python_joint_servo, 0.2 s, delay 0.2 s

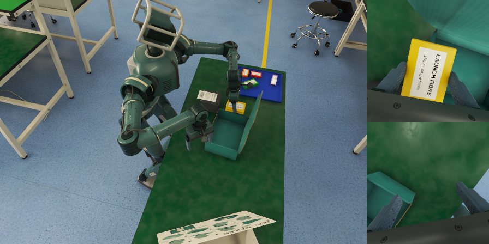R joints 105 65 -91 117 -82 96 -88, 406 -277 211, 9 0 -100, -64 -77 -6, 100. L joints 84 33 -79 107 73 -96 80, 474 108 146, 24 4 -97, 15 -99 0, 75. Torso joints 335. Base. Camera 623 -989 1215, -26 60 -76, 91 42 3
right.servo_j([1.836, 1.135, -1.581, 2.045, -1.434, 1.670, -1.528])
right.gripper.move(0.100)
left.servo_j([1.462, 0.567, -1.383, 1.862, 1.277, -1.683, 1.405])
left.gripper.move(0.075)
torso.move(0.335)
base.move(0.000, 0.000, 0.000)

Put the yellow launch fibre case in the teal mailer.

right.servo_j([1.840, 1.135, -1.578, 2.043, -1.428, 1.675, -1.528])
left.servo_j([1.474, 0.227, -1.439, 1.661, 1.238, -1.673, 1.495])
left.gripper.move(0.069)
torso.move(0.332)
